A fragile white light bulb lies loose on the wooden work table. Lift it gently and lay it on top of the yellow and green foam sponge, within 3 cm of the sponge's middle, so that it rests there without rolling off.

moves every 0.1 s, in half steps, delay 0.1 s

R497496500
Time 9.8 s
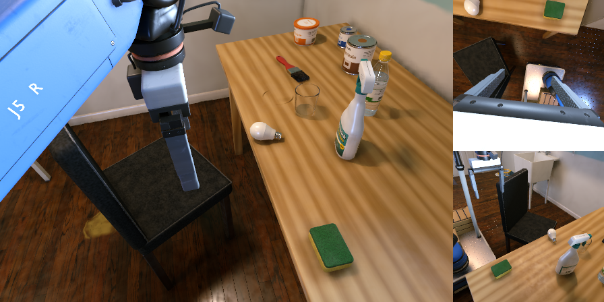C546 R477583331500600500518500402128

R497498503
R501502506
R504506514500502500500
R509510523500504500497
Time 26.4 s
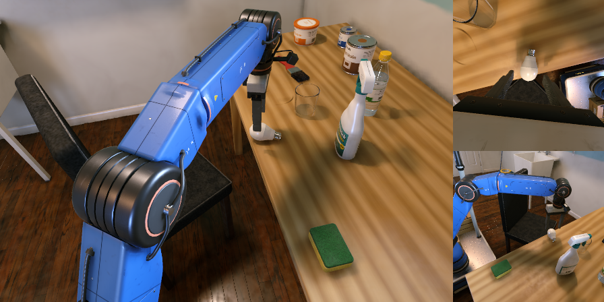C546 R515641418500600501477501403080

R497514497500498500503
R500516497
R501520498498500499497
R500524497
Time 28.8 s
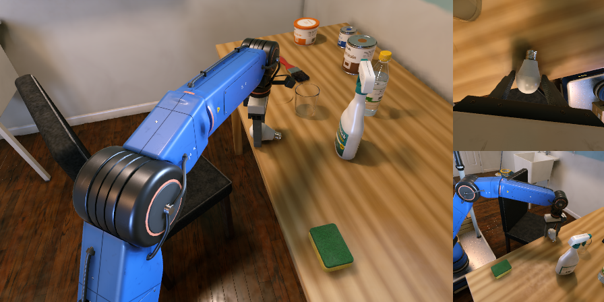C546 R515658418500600500478500402071

hold
R500496497500500500497
hold
R498494499500500500497
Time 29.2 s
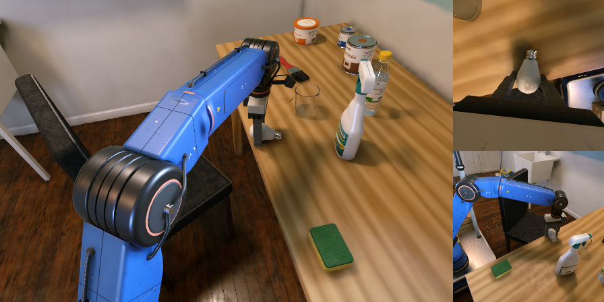C546 R515658418500600500478500402065

R498494499
R498496499500500500497
hold
R498496499500500500497
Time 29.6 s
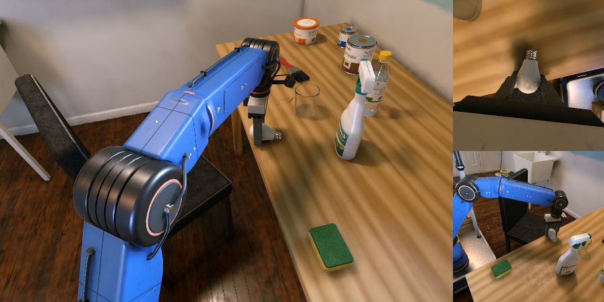C546 R515658418500600500478500402059

hold
R498496499500500500497
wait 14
R500494497
R500492497
R498490499
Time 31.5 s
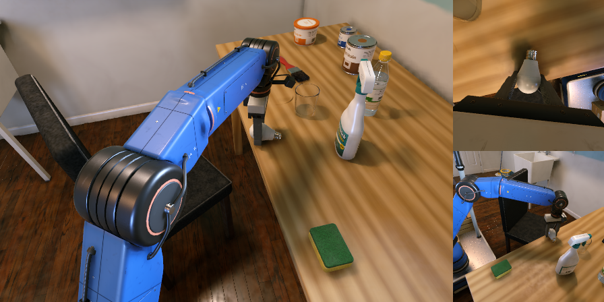C546 R515658418500600499478499402057

R497488500
R498486499
R497486497
R497486497
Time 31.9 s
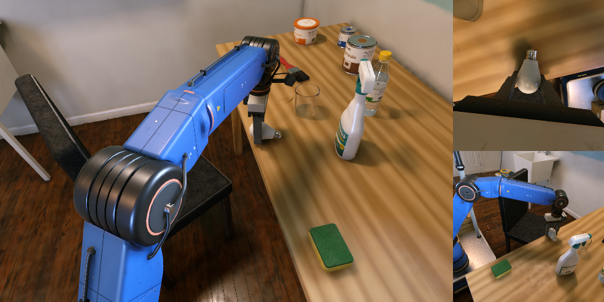C546 R515656418500600499478499402057

R497486497
R500488497
R500488497
hold
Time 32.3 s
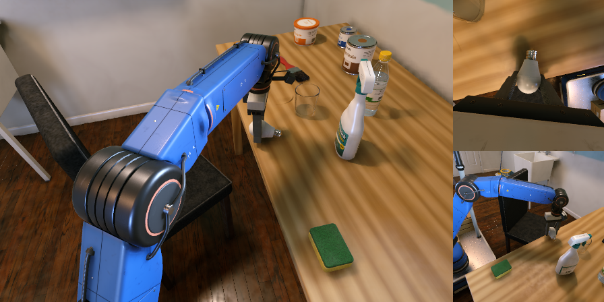C546 R515655418500600500478499402057

R498492499
hold
hold
hold
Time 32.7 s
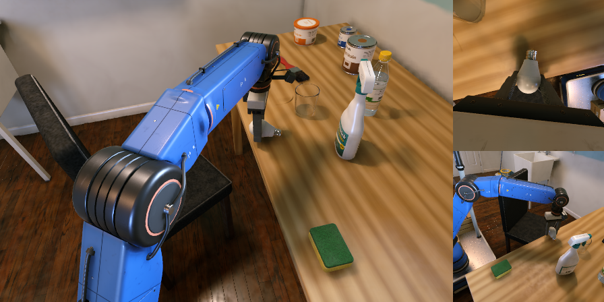C546 R515654418500600499478499402057

R500494497
R501492496
R501488493
R502486491
R503482487
R506480484501502498500
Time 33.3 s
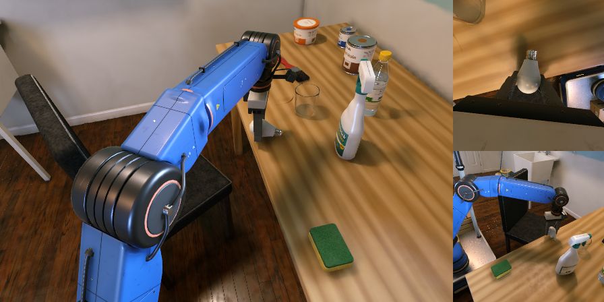C546 R516653417500600499478499402057

R507478480501506498500
R509478476500510500500
R510480472500512500500
R512480471500512500500
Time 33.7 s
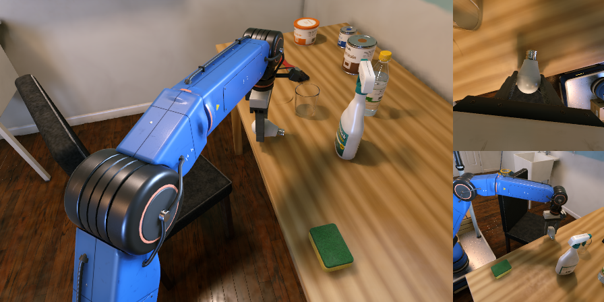C546 R518649413500600500473500404057

R513478466500514500500
R515478463500514500500
R515480458500514500500
R514482455500516500500
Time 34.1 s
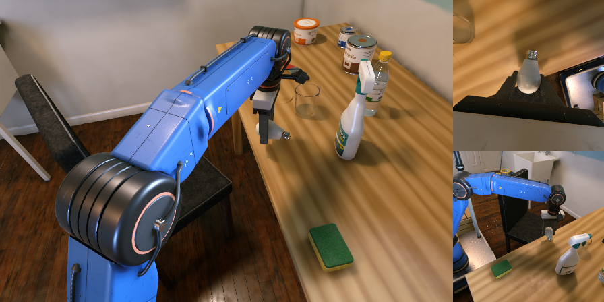C546 R521646406500600500464500407057

R516482453500518500500
R516482453498518499500
R518484453498518499500
R520484451500518500500
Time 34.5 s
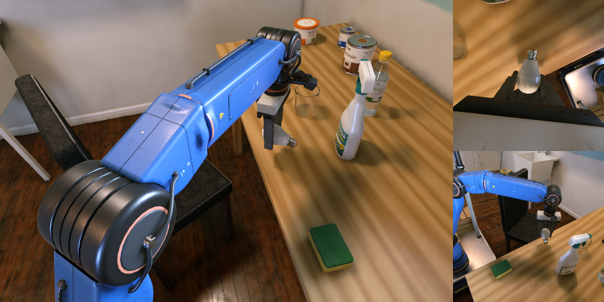C546 R524644398500600500454500411057

R519486446500518500500
R516486443500520500500
R516484440500520497500
R516488443498520499500
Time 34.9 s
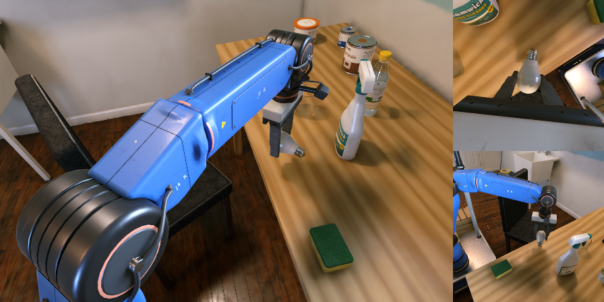C546 R528641386500600500441500420057

R516490443500520500500
R517492442500520500500
R516490440500520500500
R517492442498520499500
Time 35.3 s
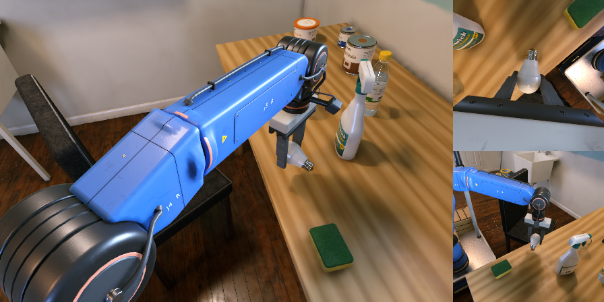C546 R532640374500600500430500429057

R517494442498520499500
R515492442500520500500
R515494442500520500500
R516494440498520499500
